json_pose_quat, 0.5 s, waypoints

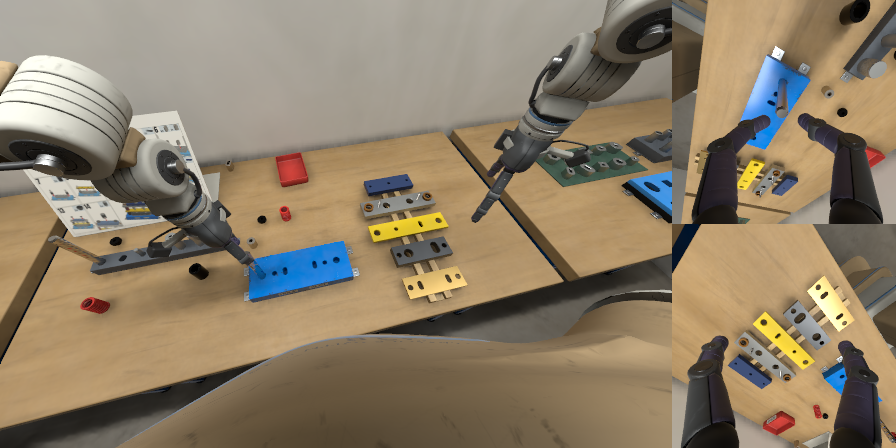R 329 -404 234, 0 0 -100, -70 71 0, 126, tips 0 -74 146, 0 74 147. L 339 126 185, 7 -12 -99, 87 50 0, 32, tips 0 24 146, 0 -24 146. Base. Head -13 56. Camera 88 -18 599, 54 -12 -83, -23 -97 0
{"right": {"position": [0.329, -0.404, 0.234], "rotation": [0.000, -0.381, 0.925, 0.002], "gripper": 0.126, "thumb": [0.000, -0.074, 0.146], "index": [0.000, 0.074, 0.147]}, "left": {"position": [0.339, 0.126, 0.185], "rotation": [0.058, 0.498, 0.865, -0.034], "gripper": 0.032, "thumb": [0.000, 0.024, 0.146], "index": [0.000, -0.024, 0.146]}, "base": [0.000, 0.000, 0.000], "head": [-0.229, 0.983]}

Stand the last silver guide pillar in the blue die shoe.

{"right": {"position": [0.329, -0.403, 0.235], "rotation": [0.000, -0.381, 0.925, 0.001]}, "left": {"position": [0.399, 0.312, 0.209], "rotation": [0.117, 0.443, 0.887, -0.055], "thumb": [0.000, 0.025, 0.146]}}
